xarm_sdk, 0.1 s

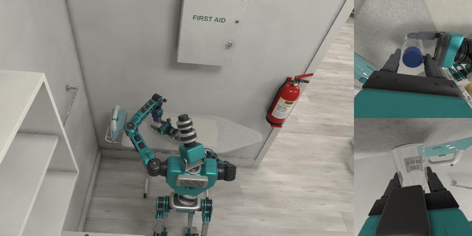R 552 245 950, 60 76 -25, -78 62 0, 67. L 551 245 1013, 0 0 -100, -77 -64 0, 62. Camera -798 196 2576, 66 -5 -75, 2 -100 9
right.set_servo_cartesian([552.1, 244.8, 949.5, 179.4, 75.7, -128.9])
right.set_gripper_position(610)
left.set_servo_cartesian([551.4, 245.1, 1012.9, 179.7, 0.0, -50.6])
left.set_gripper_position(561)

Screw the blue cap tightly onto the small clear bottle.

right.set_servo_cartesian([552.3, 245.2, 948.7, 179.4, 75.3, -129.0])
right.set_gripper_position(519)
left.set_servo_cartesian([551.7, 245.3, 1012.8, 179.7, 0.0, -50.3])
